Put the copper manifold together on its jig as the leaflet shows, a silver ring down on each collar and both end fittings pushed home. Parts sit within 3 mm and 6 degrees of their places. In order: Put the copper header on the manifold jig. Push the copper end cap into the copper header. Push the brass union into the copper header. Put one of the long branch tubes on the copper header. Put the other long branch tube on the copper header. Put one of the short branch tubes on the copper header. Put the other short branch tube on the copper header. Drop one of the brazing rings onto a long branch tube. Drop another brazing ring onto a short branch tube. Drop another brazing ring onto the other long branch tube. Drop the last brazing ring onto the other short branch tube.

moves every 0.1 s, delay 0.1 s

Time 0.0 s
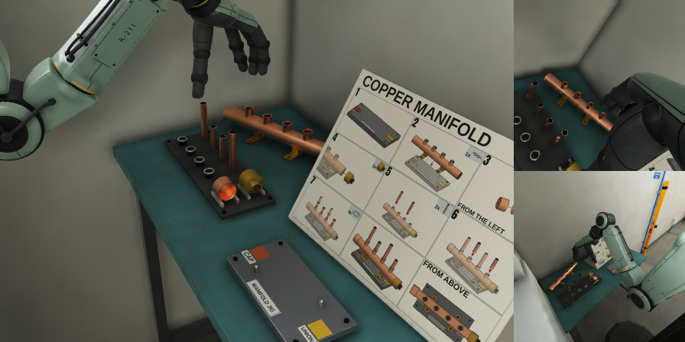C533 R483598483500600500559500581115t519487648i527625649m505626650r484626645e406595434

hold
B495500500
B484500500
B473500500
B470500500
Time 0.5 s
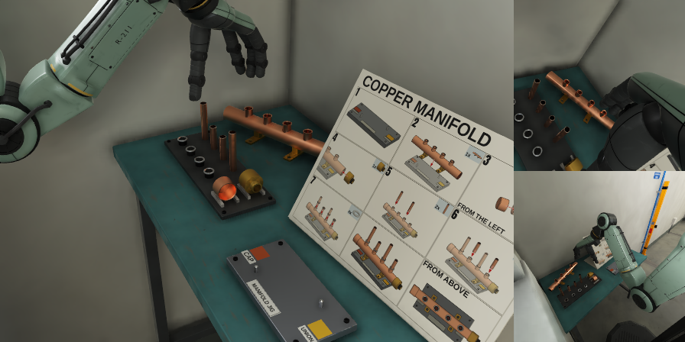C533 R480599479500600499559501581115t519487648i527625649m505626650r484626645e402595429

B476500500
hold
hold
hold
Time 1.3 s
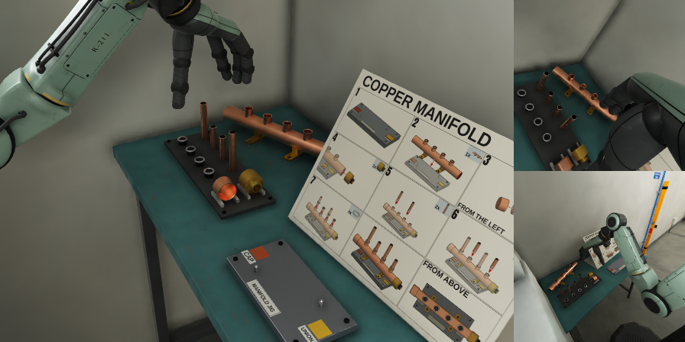C533 R475598472500600500559500581115t519487648i527625649m505626650r484626645e398595424

hold
hold
hold
hold
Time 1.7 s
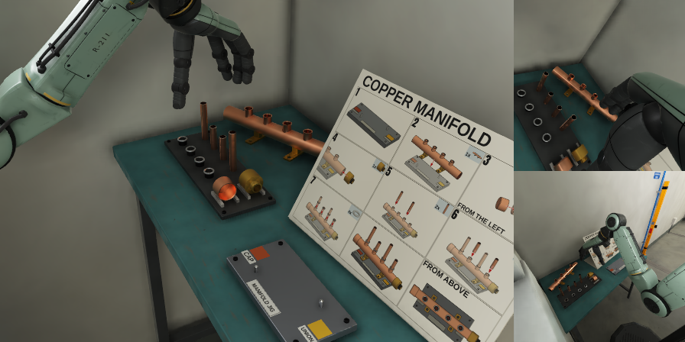C533 R476598473500600500559500581115t519487648i527625649m505626650r484626645e399595424

Ri501500500r500497500
Ri502500500m501500500r500471500
Ri503500500m502500500r501436480
Rm503500500r502431450
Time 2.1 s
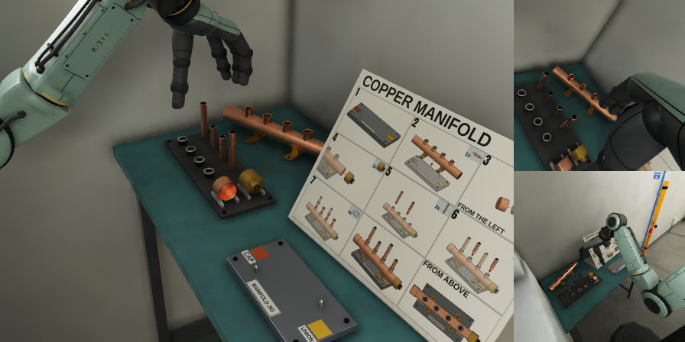C533 R476598473500600500559500581115t519487648i529625649m506626650r484593644e398595424

Rr503455442
Rr502485459
hold
Rr500499492
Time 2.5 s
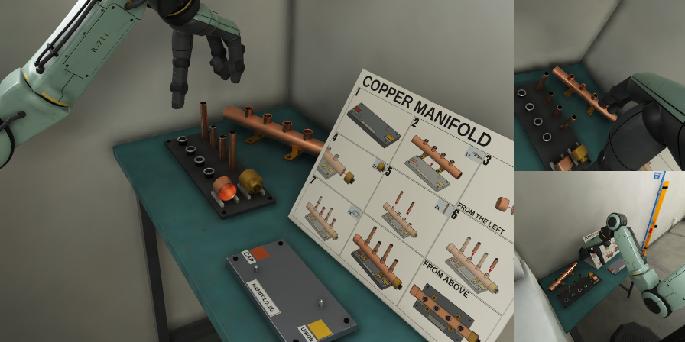C533 R476598473500600500559500581115t519487647i530625649m508626650r487548585e398595424

R501501502t500502501i500495501m500498500r500500495
R505504509t500505501i500492501m500494500
R511509517500501500500t500509501i500490500m500491500r500501499
R518514527500502500500t500511501i500490500m500490500
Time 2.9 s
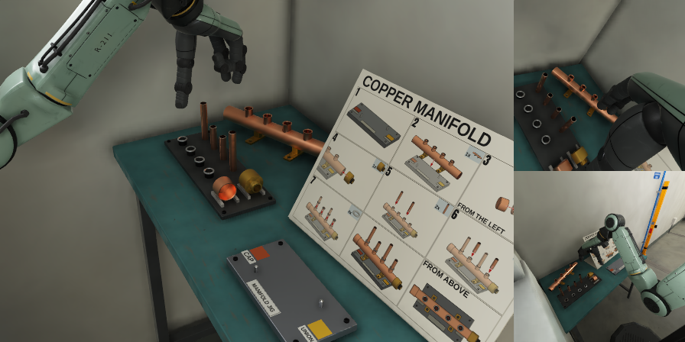C533 R478600477500600500559500581108t519491648i530616650m508620650r487548580e400594426

R522517535t500510501i500490500m500490500
R524518538500502499500t500506500i500490500m500489500
R524518538501502499500t500504499i500489500m500489500
R524518538501502499500t500502498i500489500m500489500
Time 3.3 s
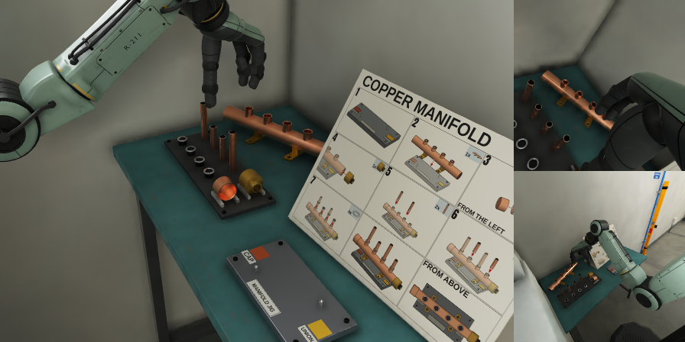C533 R488608493499600499561501579084t520502649i530603650m508607650r486549580e407592432

R524519538501502499500t500506499i500489500m500489500
R524519538501502499500t500509500i500495500m500489500
R525519539501502499500t500510500i500495500m500495500
R525518539501502499500t500511500m500496500
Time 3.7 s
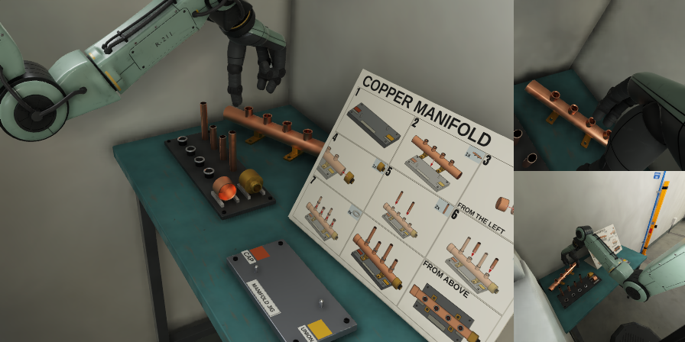C533 R499617510499600499563501577064t520511649i530594650m508594650r486549580e416587440

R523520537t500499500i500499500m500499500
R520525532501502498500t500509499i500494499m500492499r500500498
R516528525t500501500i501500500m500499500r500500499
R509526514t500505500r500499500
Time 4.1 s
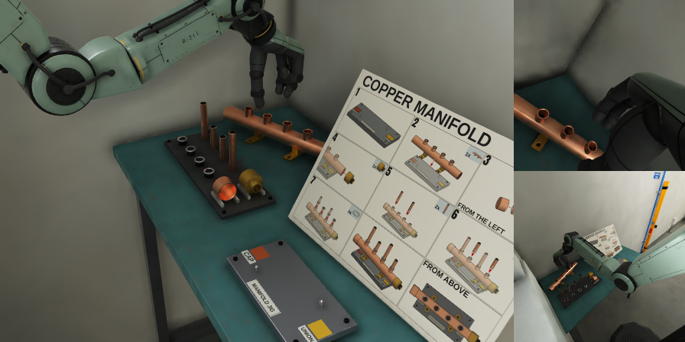C533 R508628524499600499565501576051t520518648i530589650m508589649r486549579e423582449

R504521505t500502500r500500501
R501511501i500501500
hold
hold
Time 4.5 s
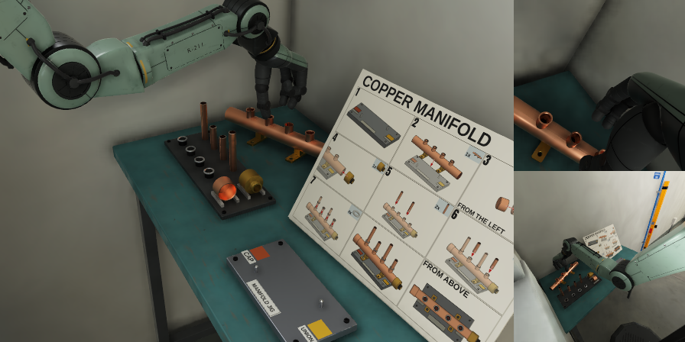C533 R509633525500600500565500576053t520520648i531592650m508592650r486548580e423581449

hold
R504501494
R507501489
R505500492
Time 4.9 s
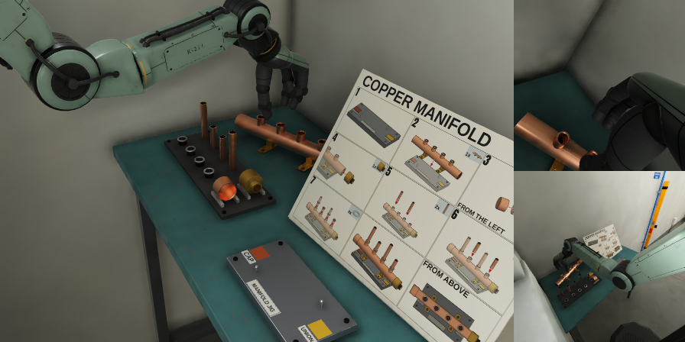C533 R510633523500600500565500576053t520520648i531592650m508592650r486548580e424582448

hold
hold
hold
hold
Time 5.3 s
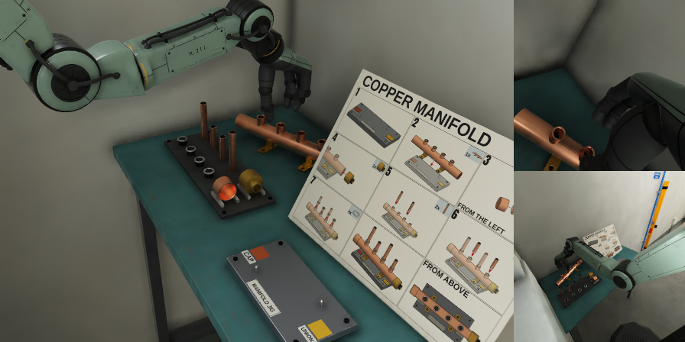C533 R511633522500600500565500576053t520520648i531592650m508592650r486548580e424582448

R505500491
R510500483
R511500481500501501500
R510499484
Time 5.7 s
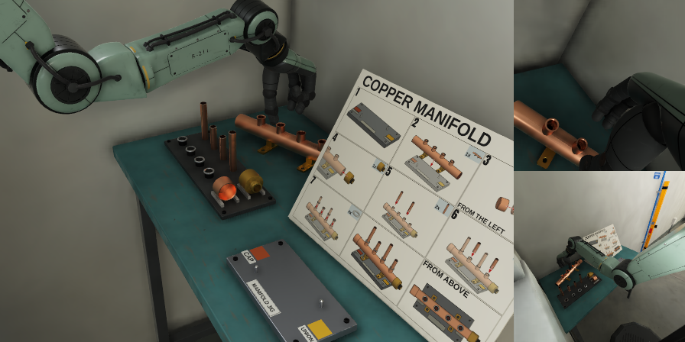C533 R514633517500600500566500575053t520520648i531592650m508592650r486548580e425582446

R506499491
hold
hold
R500510500
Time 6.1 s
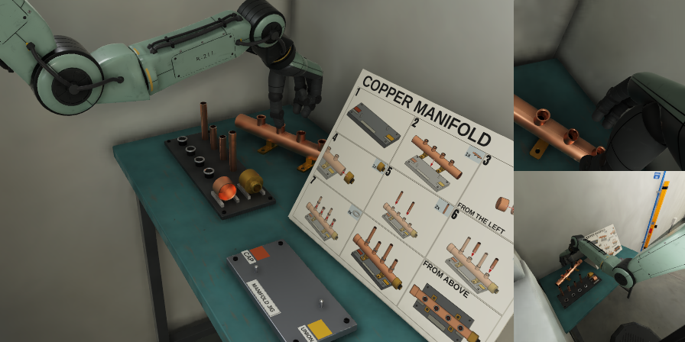C533 R516633514500600500566500575053t520520648i531592650m508592650r486548580e426582445

R500520499
R500527499
R500529500t500502500i500498500m500498500
R500525500t500505500i500495500m500495500
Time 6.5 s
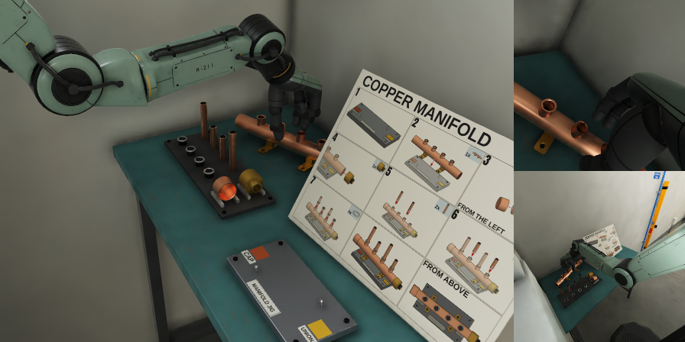C533 R516644514499600500566501575052t520520648i531591650m508592650r486548580e426582445

R500517500i500495500m500495500
R500508500t500504500i500495500m500495500
Rt500504500i500495500m500495500
Ri500495500m500495500
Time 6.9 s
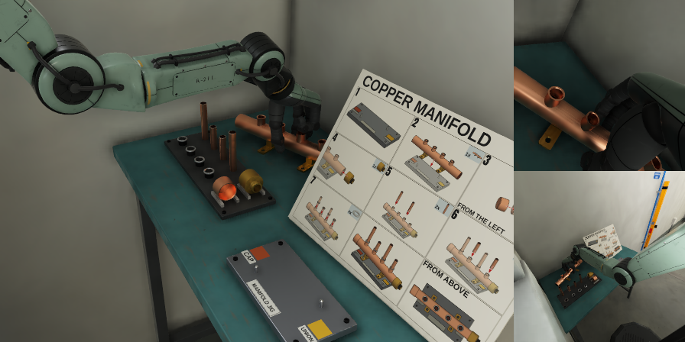C533 R516649514499600500566500575040t520526649i531585650m508585650r486548580e426581445

Rt500504500i500495500m500495500
Rt499504500i500495500m500495500
Rt499504500i500499500m500499500
Rt500504500m500501500
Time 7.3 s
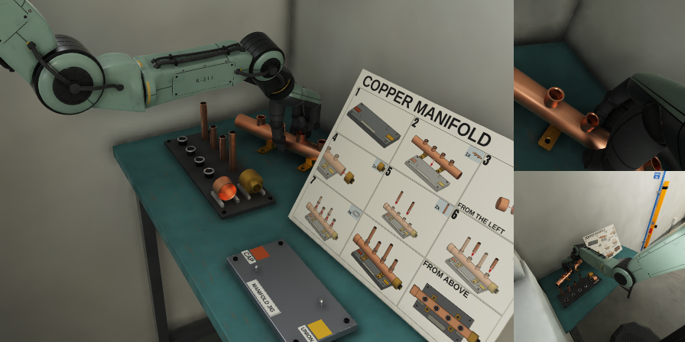C533 R516649514500600500566500575032t519530649i531581650m508581650r486548580e426581445

Rt501506499i499496499m500496499
Rt502518495i498488497m500489496r500500497
Rt503530490i498482495m499483494r500500496
R500498500t503533488i498481494m499483493
R500491500t503533488i498481494m499483493r500500497
R500480500r500500497
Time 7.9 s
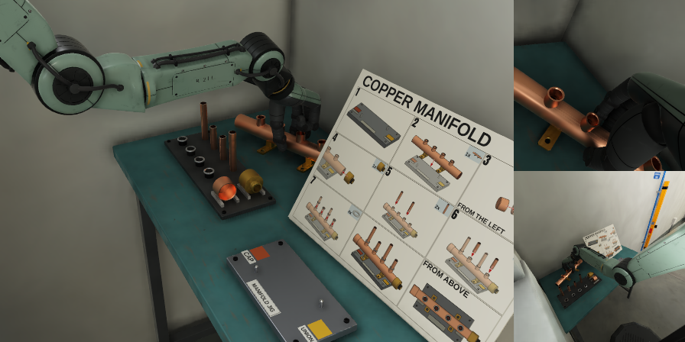C533 R516649514499600500566501575028t520532648i531579650m508579650r487549576e426582445

R499466499500501499500r500500497
R494458496r500501497
R484460489500502500500r500501497
R475467483500504501500
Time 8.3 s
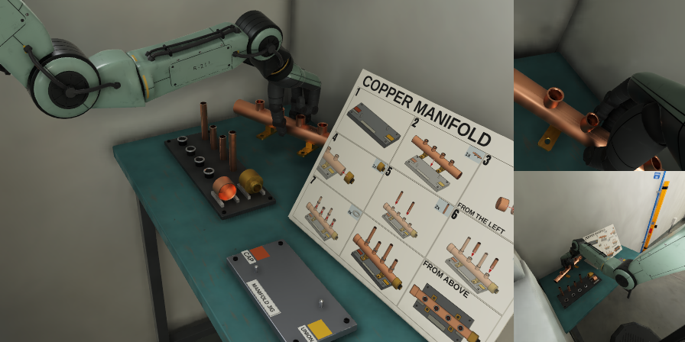C533 R514634513501600500567499574027t520532648i531579650m508579650r486549572e422584443

R468471478500505501500r500501497
R465470475500505501500
R466472471500506501500
R469475466499506501500r500501498
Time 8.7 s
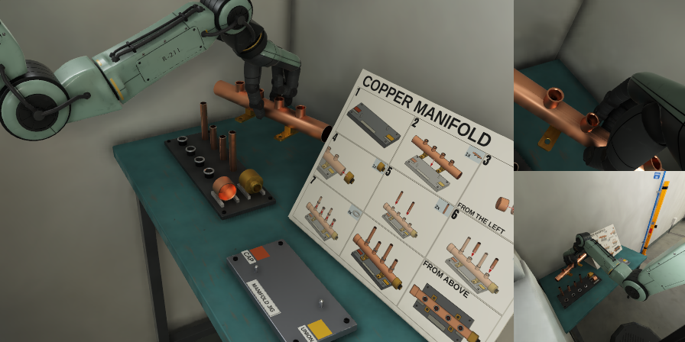C533 R500621503501600501573499569027t520532648i531579650m508579650r486550569e409591435

R476482459499506501500
R484488453499505501500
R495495449499505501500
R504502448499505501500
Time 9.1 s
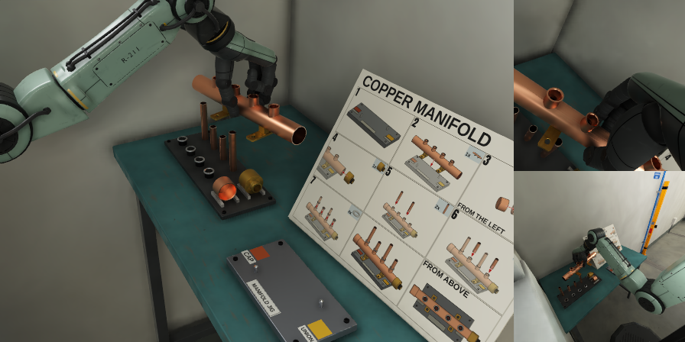C533 R491614484501600501578499562027t520532648i531578650m508579650r486551567e399594427

R509507448499504501500
R512509449500503501500
R513509450500503501500
R513509450499504500500
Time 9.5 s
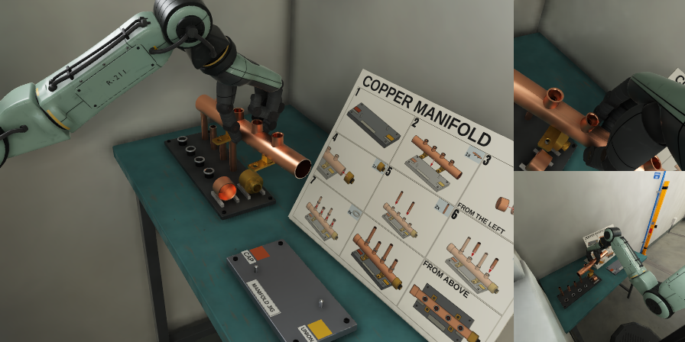C533 R496618461500600501582500558027t519532648i531579650m508579650r486551567e397595422

R513508450499504500500
R513508450499504500500
R514508451499504499500
R513509450499504500500
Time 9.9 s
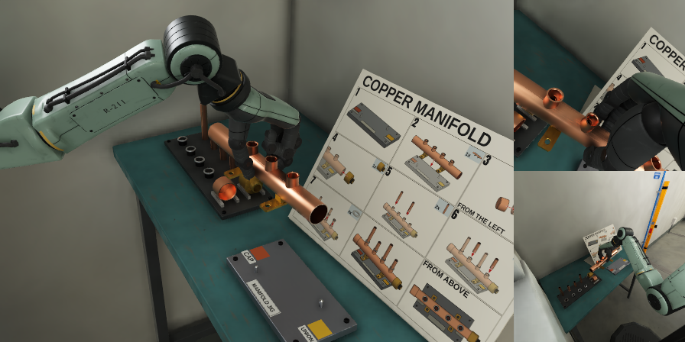C533 R502622439499600501585500553027t519532648i531579650m508579650r486551567e398595418

R513509450499503500500
R513509451499503500500
R512516456499504500500
R509525463499503500500
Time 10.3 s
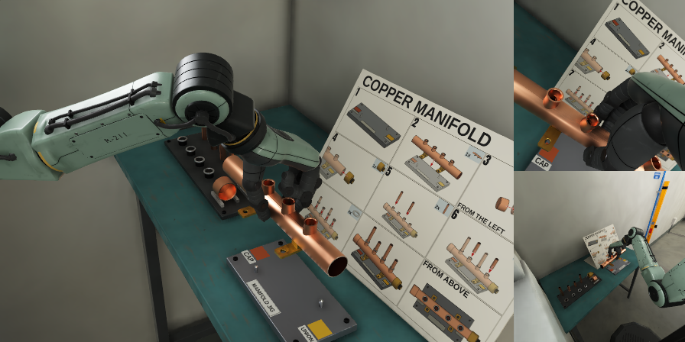C533 R508627417499600501587500548027t519532648i531579650m508579650r486551567e403594413

R505528476
R502524489499501499500
R500515498
R499505501
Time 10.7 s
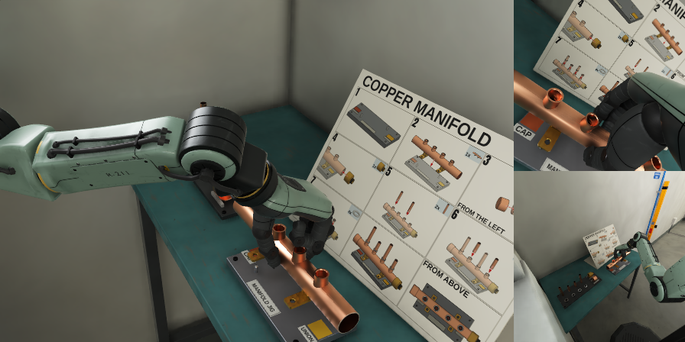C533 R510639408499600501589500546027t519532648i531578650m508579650r486551567e403593412

hold
R500498501
hold
Rt505533488
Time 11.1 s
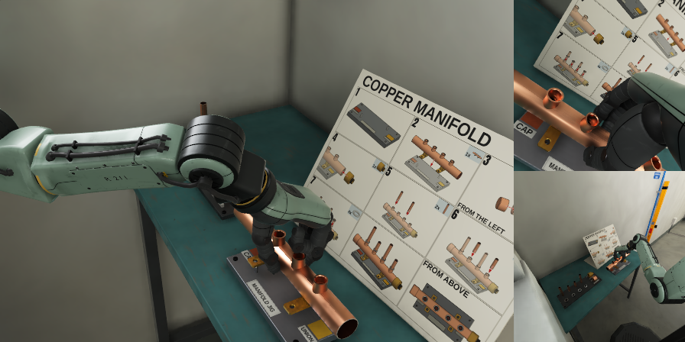C533 R510640409500600500589500546027t519532648i531578650m508579650r486551567e403594412

R500499500
R500502501500501500500
R500505501500502500500
R500506500
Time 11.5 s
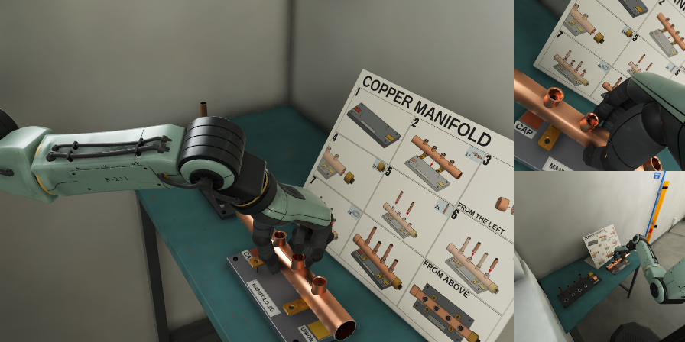C533 R510641409500600500589500545027t520532648i531579650m508579650r486551567e403594412

R500507500
R499508500
R499507500
R500503500
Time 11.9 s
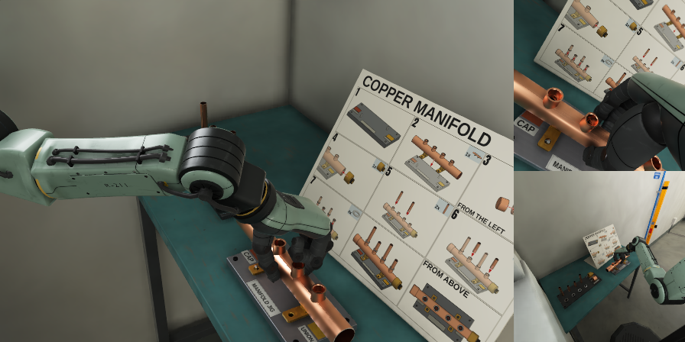C533 R510645409500600500589500545027t520532648i531578650m508579650r486551567e402594412

hold
hold
R500501501500501500500t502523493i498488496m499489496
Rt500505499i500497499m500497499
Rt501500500i500501500m500501500
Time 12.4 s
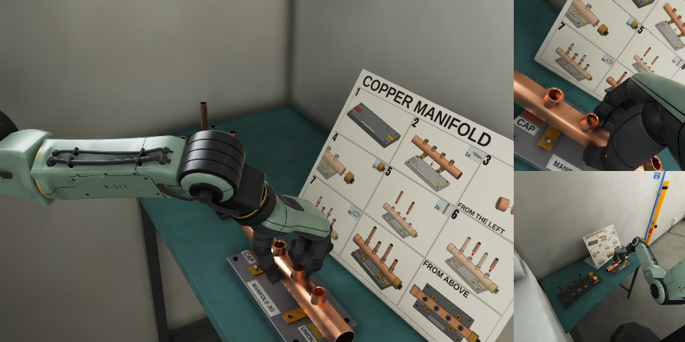C533 R510645409500600500590500544028t519532648i531578650m508579650r486551567e402594412

Rt501500500
Rt501500500i500501500m500501500
Ri500501500m500501500
R499499500t500497500i500504500m500504500
R500489500t500494500i500508500m500508500r500498504
R499477501t500498500i500502500m500502500r500499506
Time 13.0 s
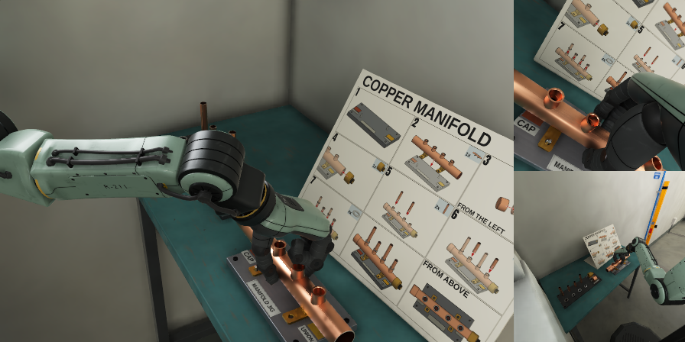C533 R510645409500600500590500544035t520528649i531582650m508583650r486551567e402594412

R494470512500499499500t500498500i500503500m500503500r500497508
R487469525501499497500t500498500i500503500m500502500r500499507
R480479537502500496500r500499506
R476492546503500495500
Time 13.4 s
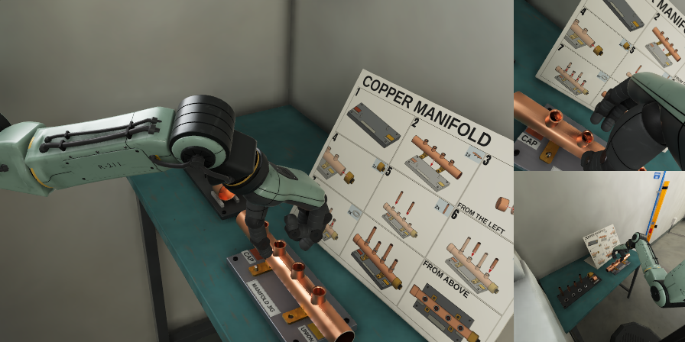C533 R506632416503600501589497545044t520525649i531588650m508588650r487548576e396595415

R475499549503499495500r500500502
R475500549503499495500r500500501
R475500549504499495500
R475501548504499495500
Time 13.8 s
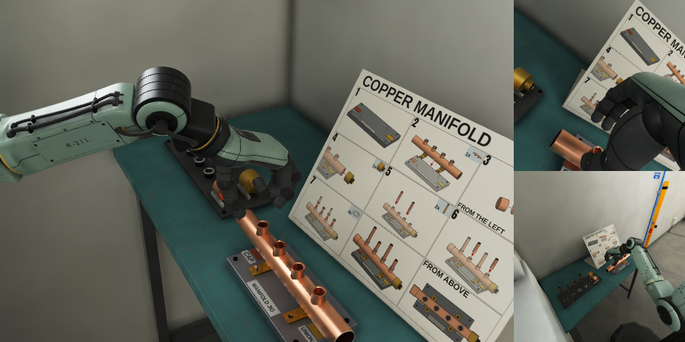C533 R496631438511599504589488545046t520524649i531589650m508588650r486548579e379596418

R474500549504499494500
R475500548504499494500
R476506546503500495500
R478513542503500495500
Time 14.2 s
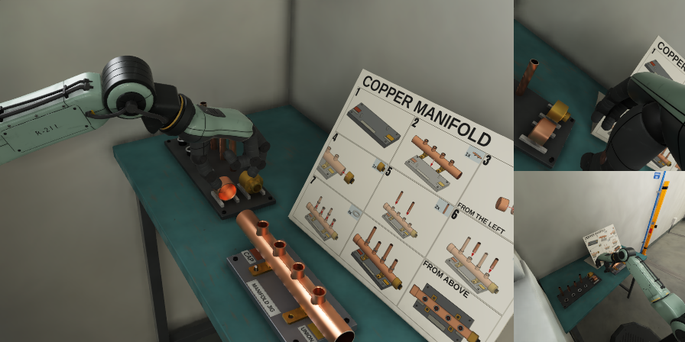C533 R485631459519598509587479545046t520523649i531589650m508588650r486548579e367595414

R485519528503499497500
R493522512502499499500
R499516503
hold
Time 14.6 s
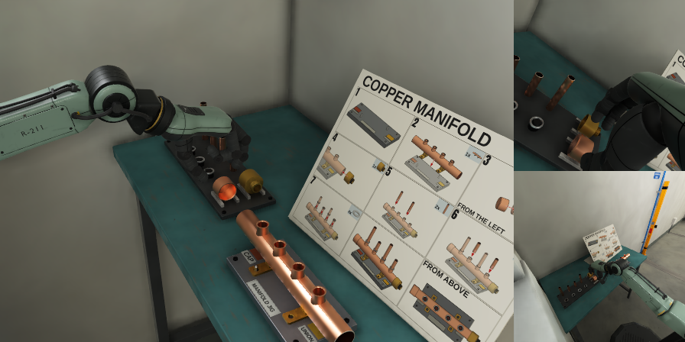C533 R479639469523597511586475545046t520523649i531589650m508588650r486548579e364595411

hold
hold
R502509501
R505519502t500502500i499498500m500498500
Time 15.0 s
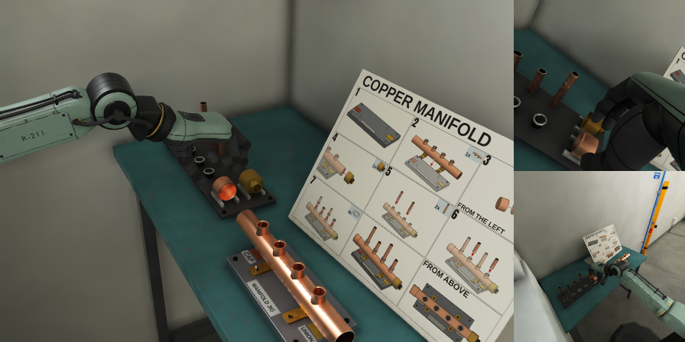C533 R480640469523597512586474545046t520523649i531589650m508589650r486548579e364595412

R506521503t500505500i499495500m500495500
R504516502m500495500
R501509501t500504500i500495500m500495500
Rt500499500i500495500m500498500
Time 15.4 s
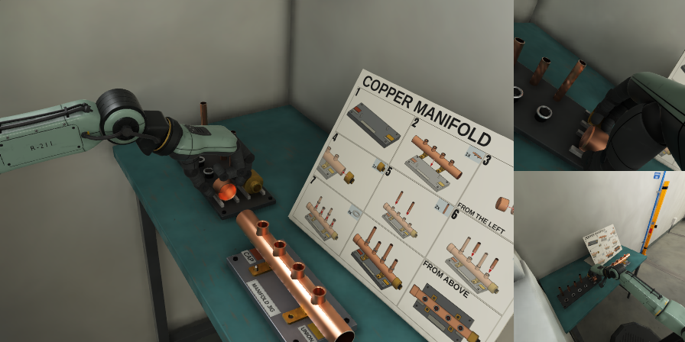C533 R482648470523597512586475545038t520527649i530585650m508584650r486548579e366595412

Ri500498500m499500500
R500501500t500510498i500496499m499495498r500500499
Rt501521495i499491497m499490496r500500496
Rt502528492i499486496m500486495
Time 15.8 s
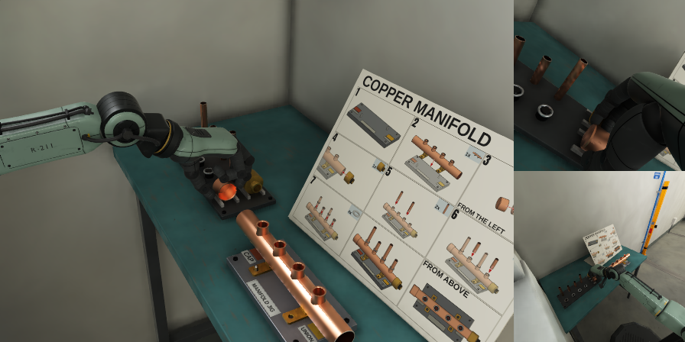C533 R482648470523597512586474545036t519528648i531583650m508583650r486548579e366595412

Rr500500496
Rr500500497
R500499500r500500497
R500492500r500501497
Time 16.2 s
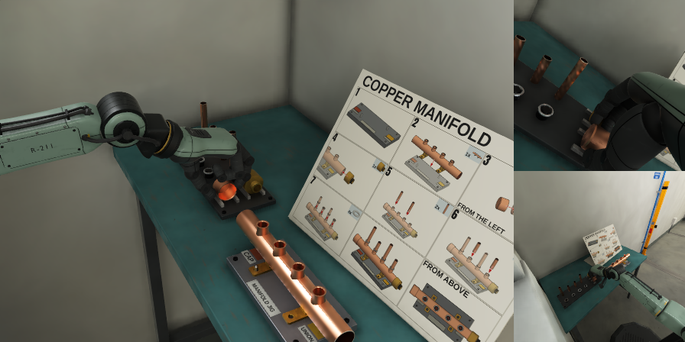C533 R482648470523597512586474545034t520529648i531582650m509583649r487548574e366595412

R500483499
R503474494499500501500t503526493r500501497
R506470486498500504500
R512478472495501508500i498487497r500501497
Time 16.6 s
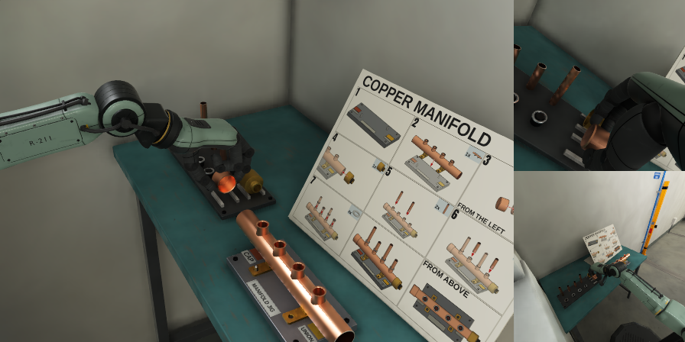C533 R482640468521597511586476545034t520529648i531582650m509583649r486550570e367595413

R518491461493502512500
R519504458492502513500
R516512462493502511500r500502499
R510517476495502507500
